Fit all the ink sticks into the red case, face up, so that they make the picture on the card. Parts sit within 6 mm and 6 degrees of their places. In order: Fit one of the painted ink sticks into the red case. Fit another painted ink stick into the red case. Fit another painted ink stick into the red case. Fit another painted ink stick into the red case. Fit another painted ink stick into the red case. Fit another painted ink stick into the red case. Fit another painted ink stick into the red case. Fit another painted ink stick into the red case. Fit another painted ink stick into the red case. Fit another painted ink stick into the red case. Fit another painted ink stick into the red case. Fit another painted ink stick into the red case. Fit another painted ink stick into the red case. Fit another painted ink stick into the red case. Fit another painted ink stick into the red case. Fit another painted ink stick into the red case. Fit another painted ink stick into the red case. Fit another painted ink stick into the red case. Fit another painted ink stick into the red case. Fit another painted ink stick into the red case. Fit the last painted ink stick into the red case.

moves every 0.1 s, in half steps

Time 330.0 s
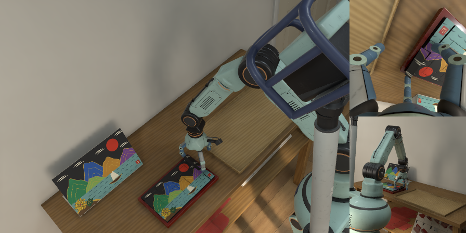C546 R485796465499600497427497431110t500438647i555532646m446531647e538667446

R504500502
Rm502500500
hold
hold
Rm502501500
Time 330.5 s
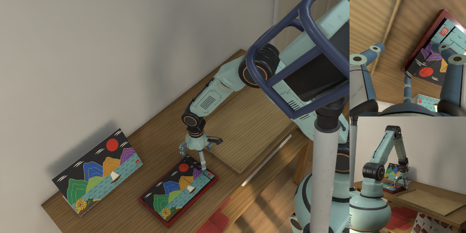C546 R485796465499600497427497431110t500438647i555532646m445531646e538667446

hold
hold
hold
R501500502m503500501
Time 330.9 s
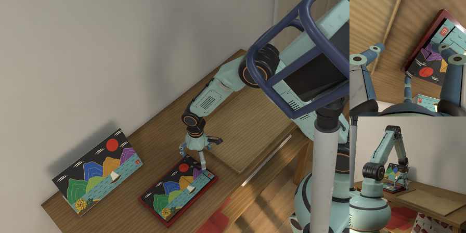C546 R485796465499600497427497431110t500438647i555532646m445532646e538667446

R504502502
R504502502499500498500
R501502502496500498500m503499500
R500502500496500498500
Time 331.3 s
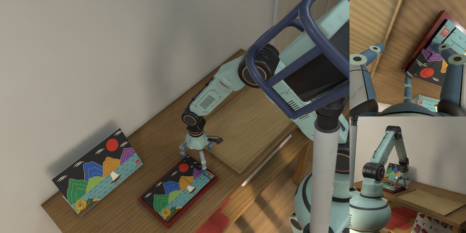C546 R485796466500600496427497431110t500438647i555532646m445532647e538667446

R500502500497500495500
R500502500497500495500m503498500
R500502500495500496500
R500504500
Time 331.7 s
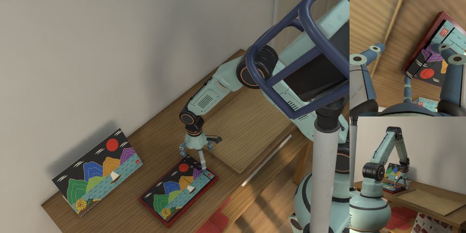C546 R485797466503600493427497432110t500438647i555532646m445531646e537669447

R500504500498500497500m504499500
hold
hold
R498500501m505499501
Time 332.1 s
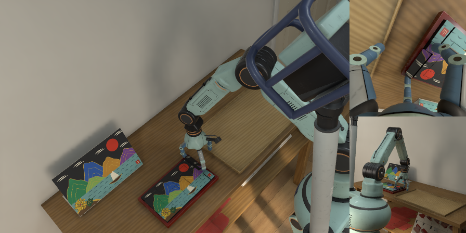C546 R485797466504600492427498432110t500438647i555532646m445531646e536670448

R496500505
R496500505
R496498505
R496496505501500502500
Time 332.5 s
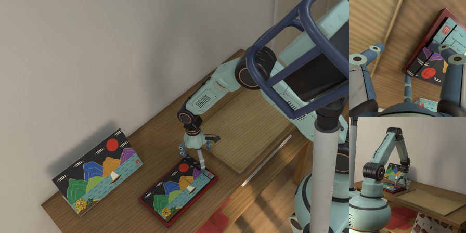C546 R484797467504600492427498432108t500438647i555532646m449530647e536670448

R498494504504500502500m499500500
R500490500508498504500m497501499
R499486498509498506500
R500488497508500504500
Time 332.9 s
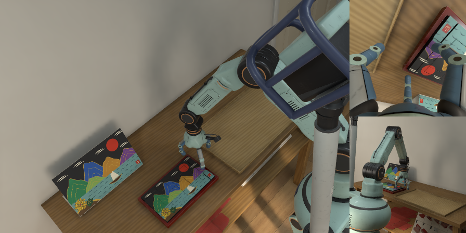C546 R484795467501600497428499431109t500438647i554532646m447531646e537668447

R502494499507500503500
Rm499500500
hold
hold
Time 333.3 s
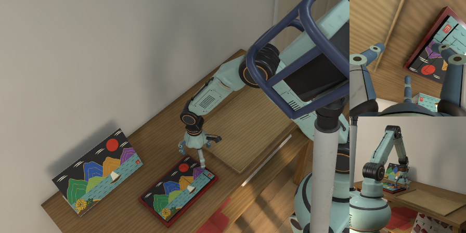C546 R484794467500600500428500431110t500438647i554532646m446531646e538667446

R499490498t500489499i509505500m490506500
R498476497t500483500i517509500m483510500
R494454492500494500500
R487434485500484500500i509505500
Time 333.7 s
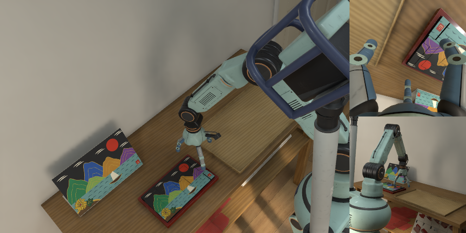C546 R483787466500600500430500428142t500421647i570540646m430541646e540664444

R467428467500466500500t500495500
R449434448500450500500
R443444440500446500500
R445454439500448500500
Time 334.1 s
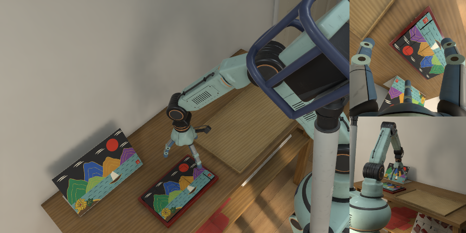C546 R473773455500600500460500408142t500417647i571541647m429541646e542660437

R451462444500454500500
R457466452499460498500
R465472461500470500500
R474480470498482501500
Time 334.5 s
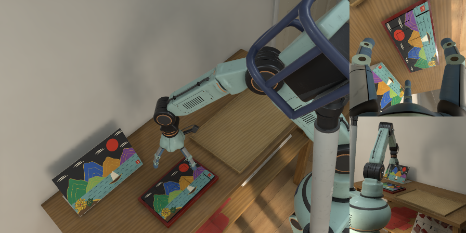C546 R464766444500600500486500401142t500417647i571541647m429541646e539661432

R483486480498490501500
R489492488
hold
hold
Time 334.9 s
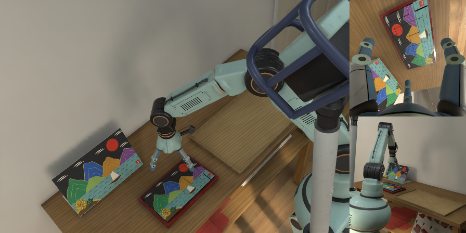C546 R462764442500600500489500401142t500417647i571541647m429541646e539661431

hold
R500500500
hold
hold
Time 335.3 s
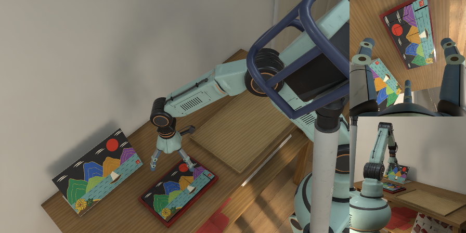C546 R462764442500600500488500401142t500417647i571541647m429541646e539661431

hold
hold
hold
hold
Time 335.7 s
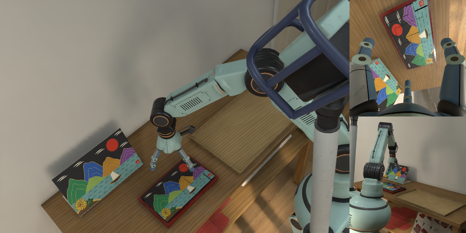C546 R462764442500600500488500401142t500417647i571541647m429541646e539661431

done
